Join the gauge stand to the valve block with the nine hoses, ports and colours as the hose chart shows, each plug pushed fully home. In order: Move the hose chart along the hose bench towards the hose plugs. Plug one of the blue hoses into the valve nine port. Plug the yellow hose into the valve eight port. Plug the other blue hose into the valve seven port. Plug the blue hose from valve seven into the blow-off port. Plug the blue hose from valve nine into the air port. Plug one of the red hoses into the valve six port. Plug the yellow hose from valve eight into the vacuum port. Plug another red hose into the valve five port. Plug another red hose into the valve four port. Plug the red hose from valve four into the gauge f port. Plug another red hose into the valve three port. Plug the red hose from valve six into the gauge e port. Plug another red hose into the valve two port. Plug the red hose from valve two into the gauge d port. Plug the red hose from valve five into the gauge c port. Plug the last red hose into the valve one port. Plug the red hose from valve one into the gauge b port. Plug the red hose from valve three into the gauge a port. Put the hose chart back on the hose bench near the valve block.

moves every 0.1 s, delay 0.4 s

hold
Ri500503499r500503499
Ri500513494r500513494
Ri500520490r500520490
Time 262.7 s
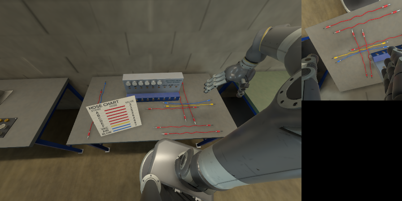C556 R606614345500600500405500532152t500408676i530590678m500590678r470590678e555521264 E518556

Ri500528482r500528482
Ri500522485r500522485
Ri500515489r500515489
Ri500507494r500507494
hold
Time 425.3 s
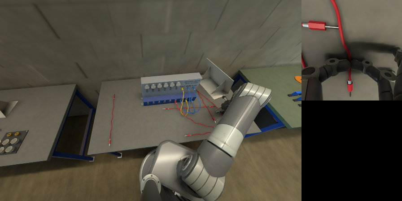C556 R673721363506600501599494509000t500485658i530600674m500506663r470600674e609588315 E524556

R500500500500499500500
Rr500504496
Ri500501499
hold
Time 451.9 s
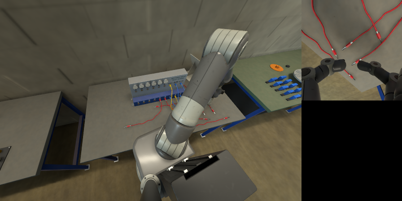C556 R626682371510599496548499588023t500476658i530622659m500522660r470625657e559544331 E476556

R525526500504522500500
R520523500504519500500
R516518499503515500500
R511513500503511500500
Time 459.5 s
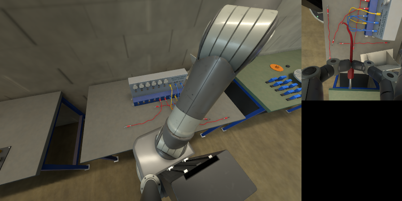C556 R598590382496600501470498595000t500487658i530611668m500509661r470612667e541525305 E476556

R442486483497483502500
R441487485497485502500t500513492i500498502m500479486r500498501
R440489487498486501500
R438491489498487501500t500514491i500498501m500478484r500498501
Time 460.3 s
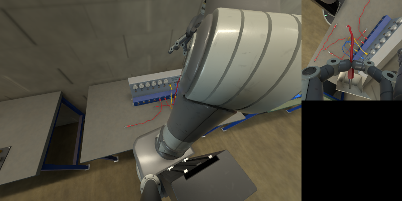C556 R548575367495600495426500567000t500487658i530608670m500509661r470607669e524519278 E476556

R437498504499496501500
R437500507499497501500t500517488i500498501m500473480r500499501
R438502509
R438505511500499501500t500518488i500497501m500472479r500498501
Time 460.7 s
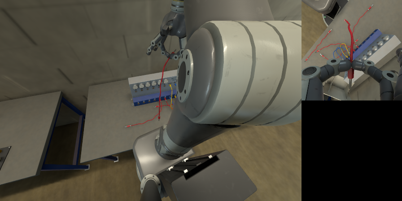C556 R520573365496600493417501556000t500487658i530606671m500509661r470605671e522520273 E476556

R439507513
R440511515t500519487i500498501m500471478r500497501
R442515517500501501500i500499501m500470477r500498501
R444520518
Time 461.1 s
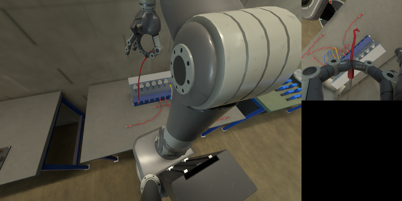C556 R492573368497600491416502553000t500487658i530603672m500510661r470604672e521519279 E476556

R447527519501501501500t500520486i500498501m500468475r500498501
R455537518501500501500
R466546515501499501500t500521485i500497501m500467474r500498501
R483554510501496501500e497507519
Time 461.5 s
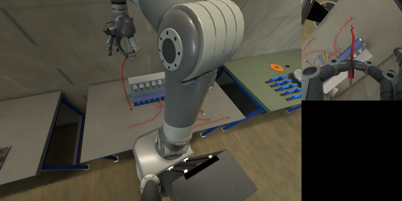C556 R466579375497600491416503554000t500487659i530601673m500510662r470601673e518521294 E476556

R499559505501494500500t500522484i500498501m500466472r500498501
R515559499501492500500
R524558495501491501500t500522483i500498501m500465470r500497501
R530555492502491501500
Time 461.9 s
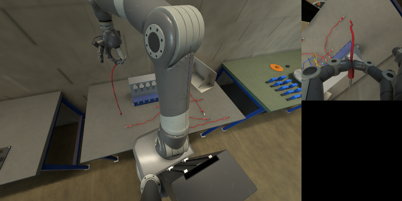C556 R448596381498600490415504553000t500488659i530598674m500510662r470599674e512526310 E476556

R534552491502491500500
R536551490501490500500t500523483i500498501m500464470r500499501
R536550490500489500500
R536549490500490500500
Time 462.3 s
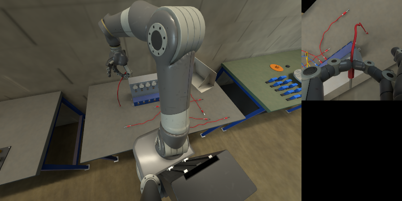C556 R455623381500600491409504542000t500488659i530597675m500510662r470597675e513527313 E476556

R537549490501490500500
R537548490501490499500
R538548490501490499500
R538549492501489500500
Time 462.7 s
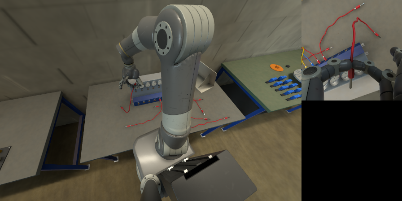C556 R470645376502600492404504527000t500488659i530595676m500510662r470596676e517526311 E476556

R537548493501489500500
R537549494500490499500
R536550495500490499500
R534551498501490499500
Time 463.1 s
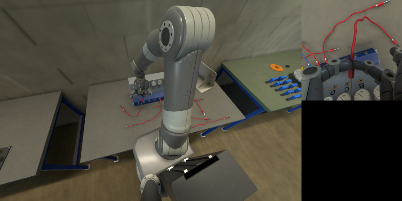C556 R487667372503600493401504512000t500488659i530595676m500510662r470595676e520528316 E476556

R532550502501490499500
R526547505500491500500
R520542509500492500500
R513532510501494499500
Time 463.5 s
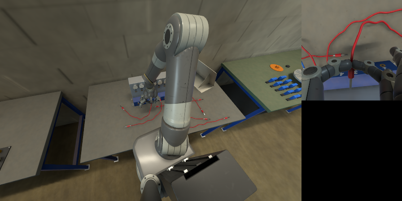C556 R503690369505600493400505496000t500488659i530595676m500510662r470595676e524534329 E476556

R506522510501496499500
R502513508
R501508505501499499500
hold
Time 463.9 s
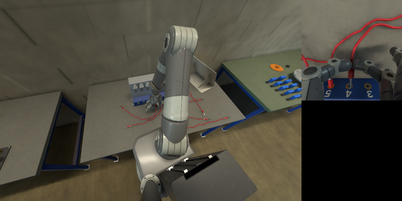C556 R514710372506600493402504482000t500488659i530595676m500510662r470595676e526547345 E476556

R500500501
hold
hold
hold
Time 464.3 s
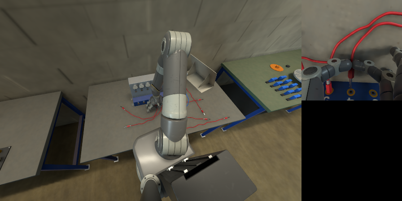C556 R515716375507600494402506479000t500488659i530595676m500510662r470595676e524553350 E476556

R499501504497498501500t500522483m500465471r500499500
R498501508494497503500t500519486i500499501m500469476
R499500509t500517488m500473480e522509506
R499499508499499501500t500515489m500475482e510505503
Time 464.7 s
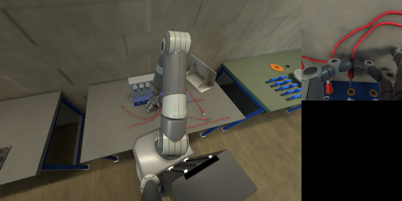C556 R515716375507600494402506480000t500488659i530595676m500510662r470595676e524553350 E476556

R497499505501499500500t500514491m500476484
R498499503503498500500t500513491m500478485
R499496503508495501500m500479486
R499493501512492501500
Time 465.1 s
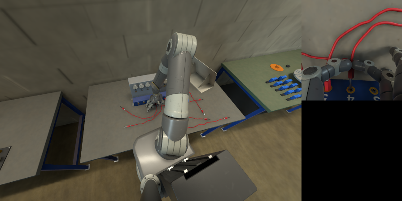C557 R514716378505599489403502476000t500488659i530594677m500510662r470594676e530556352 E476556

R498493501513492501500t500512492m500480487
R498496501512492502500
R499498502511492502500
R498498503509494502500
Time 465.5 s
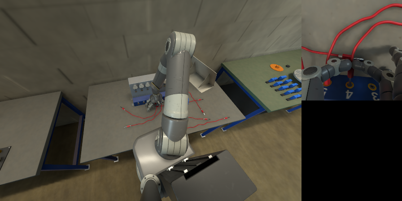C556 R513715380504600498404504471000t500488659i530594677m500510662r470594676e529554351 E476556

R497498505507496501500
R497499509504497500500m500481488
R497500514
R496500517
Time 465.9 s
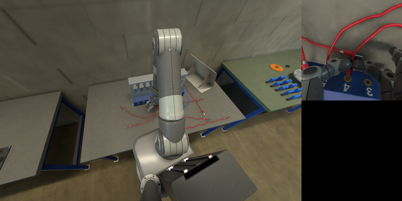C556 R513714380501599514408507462000t500487661i530594677m500509662r470594676e515549347 E476556

R495499517
R494498518
R495499517
R496498513
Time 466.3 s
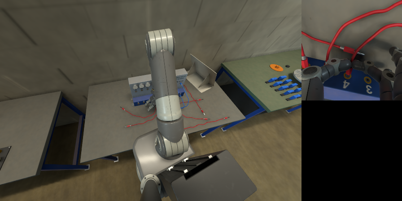C556 R513714383500598518409508460000t500486661i530594677m500509662r470594676e508550346 E476556

R496498512
R497499508
R498500504
R498500503
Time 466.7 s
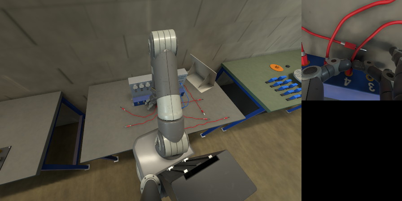C556 R512714386501598518409508460000t500487661i530594677m500509662r470594676e511551348 E476556

hold
hold
Rt500511491i500504498m500483489r500503499
Rt500505494i500515492m500493493r500515493
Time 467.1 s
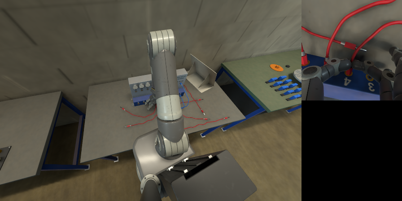C556 R512714386500598519409508460000t500486661i530594677m500509662r470594676e510551347 E476556

Rt500497497i500522487m500504497r500521488
R499499503t500495498i500522486m500508499r500521487
Rt500494498i500516489m500509500r500516489
Rt500495499i500511491m500506501r500512491
Rt500496499m500502500r500507494
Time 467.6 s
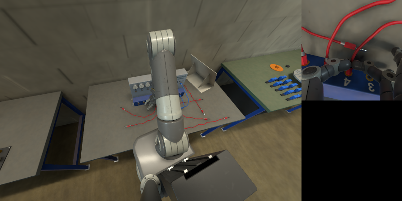C556 R512714386500598519409508460000t500486660i530602673m500509661r470602673e509551347 E476556

Rt500497500
R501499500t500500501i500503497
R501496499t500501501i500503497r500503498
R500493499i500503497
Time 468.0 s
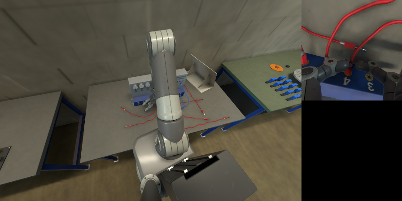C556 R512714386500598519409508459013t500481657i530622659m500518660r470623659e509551347 E476556

R500489498r500502498
R496485495499500500500i500506495
R489482491498501500500
R480479489498501500500t500495500m500505500
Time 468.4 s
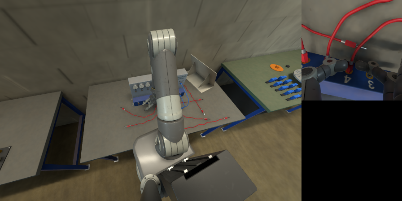C556 R512713386500598519409508459014t500480658i530619662m500518660r470623658e510550346 E476556

R470476489498500501500
R460476488497499501500t500496500m500504500e511486484
R452479488497497501500
R446484488497495501500
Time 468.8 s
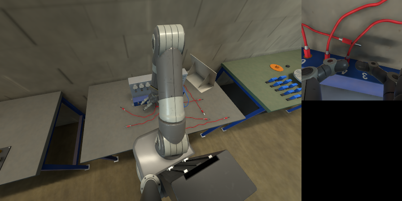C556 R508706383500598518409508460014t500480658i530623659m500518660r470625657e515545342 E476556

R442490488495493501500
R442495488494490500500
R442499490494488500500
R442503491494486500500
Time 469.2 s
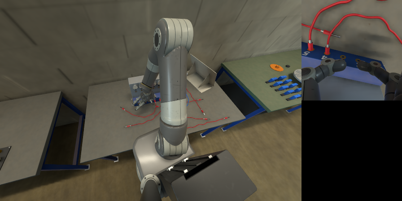C556 R490696378499599515410505457022t500476658i530624657m500522660r470625657e516538334 E476556

R443506493495484500500
R449511496496483501500
R457515498496483501500
R466518500497485501500
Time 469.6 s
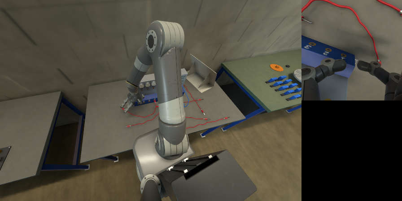C556 R464694373498600506418502443022t500476658i530624657m500522660r470625657e511541336 E476556

R475518500498489501500
R484515500498492501500
R490511500499494500500
R494507500500497500500
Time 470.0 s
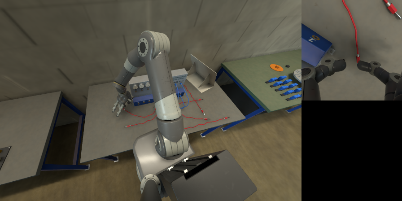C556 R443699371497600499435497424022t500476658i530624657m500522660r470625657e503551346 E476556

R498503500
hold
hold
R500500500
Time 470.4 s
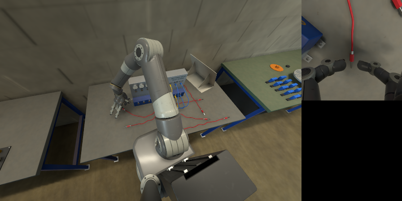C556 R436705371498600496445495417022t500476658i530624657m500522660r470625657e497560351 E476556

R500503499t500503499m500498499
R500509499t500507498i500498502m500492497r500495504
R500515499t500503499i500500499m500497499r500499501
R500519499t500506498i500497502m500492497r500495504
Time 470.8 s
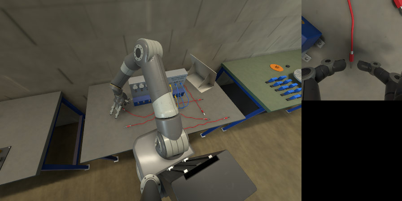C556 R436706371497600496445495417022t500476658i530624657m500522660r470625657e497561352 E476556

R500521499500500501500t500498501i500501498m500502502r500502498
R500522499t500501500i500502498m500496499r500499501
R500520499t500498501i500508493m500503502r500503497
R500516499t500499501r500502498
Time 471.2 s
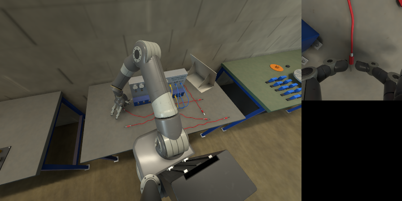C556 R436710371497600496445495417013t500480657i530622659m500517658r470623658e495563353 E476556

R500512499i500505496
R500509500i500502498
R500506500
hold
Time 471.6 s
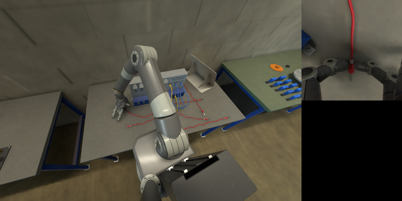C556 R436720370497600496445495417012t500480657i530621660m500516659r470623658e492569356 E476556

Rt500499501
hold
Rt500504501m500496500
hold
Rm500496500
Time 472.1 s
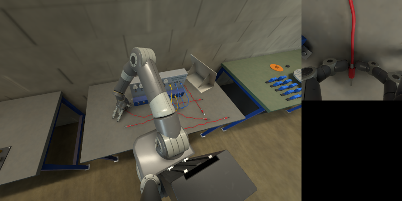C556 R436723370497600496445495417014t500480657i530625657m500518660r470624657e490572356 E476556

Rt500503501m500496500
Rt500503501m500496500
Rt500498501m500500501
Rt500505497i500496503m500488493r500497503
Rt500512492i500493506m500476484r500495505
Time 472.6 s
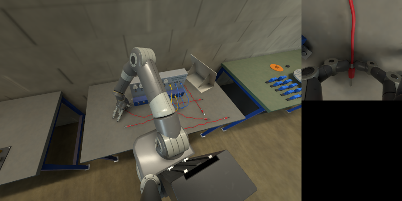C556 R436723370497600496445495417007t500484657i530625657m500515660r470624657e490572356 E476556

Rt500519487i500493506m500469475r500493506
Rt500520488i500492506m500469477r500492506
R500499500i500492506r500492506
R500496500t500517490i500492506m500473481r500492506
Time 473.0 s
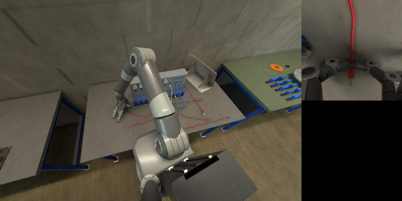C556 R436723370497600496445495417004t500485657i530624657m500513660r470624657e490572356 E476556

R500492500t500515491i500492505m500475483r500492505
R500488500t500514493i500492505m500478486r500492505
R500487500t500512494m500480488r500493504
R500486500t500510495i500496502m500483490
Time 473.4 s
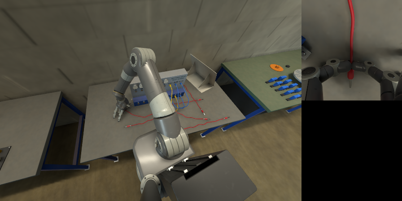C556 R436723370497600496445495417000t500487656i530615665m500509658r470615664e490572356 E476556

R500488500t500508496i500499500m500486492r500499500
R500491500t500506497i500503498m500489494r500503498
R500494500t500504498i500506496m500493496r500506496
Rt500503499i500508495m500495498r500508495
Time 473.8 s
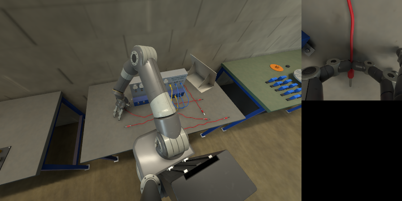C556 R436718370496600496445495417000t500487657i530606671m500510659r470606670e492568355 E476556

Ri500508495r500508495
Ri500507496r500507496
hold
hold
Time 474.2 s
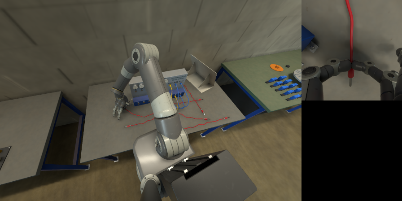C556 R436714370496600496445495417000t500487658i530607670m500510660r470607670e494566354 E476556

R506493499500501500500t500504498m500493496
R512486498500503500500
R520479498501505499500t500505497m500491495r500501499
R527475498501506499500
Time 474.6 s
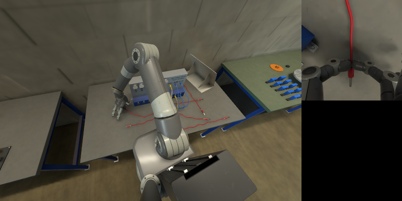C556 R436714370497600496445495417000t500487658i530616664m500510660r470616664e494566354 E476556

R536471498501508499500t500506496m500490494r500499500
R545470499501510498500t500507496m500489494r500498501
R550473501501510498500i500499500m500488493r500497502
R551478503501510498500
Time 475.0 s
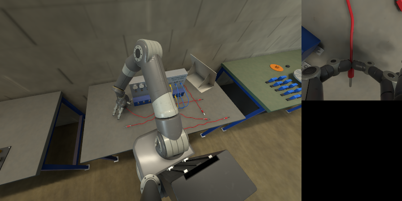C556 R441709369497600497441496419000t500487658i530616664m500510660r470616664e497560351 E476556

R553482506501510498500t500508495i500498501m500487492r500497502
R554485507501510498500i500497502m500486492
R555488508500510498500
R555490509500510498500t500509495i500497502m500485491r500498502
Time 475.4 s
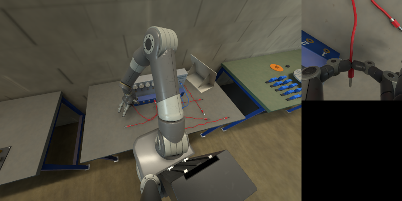C556 R459696369498600500431498428000t500487658i530616664m500510660r470615665e510546342 E476556

R555492510501510498500
R555493511501510498500t500510494i500497502m500483490r500498502
R555494512501509498500
R554494515501509498500t500511493m500482488r500499500
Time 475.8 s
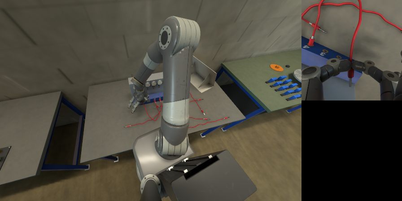C556 R483689372500600502420501440000t500487658i530613666m500510660r470612666e523537333 E476556

R553495518502509497500
R551497521502509497500t500513492i500498501m500480487r500499500
R543499524502509497500i500497502r500498501
R535501526502509497500m500479486r500497502
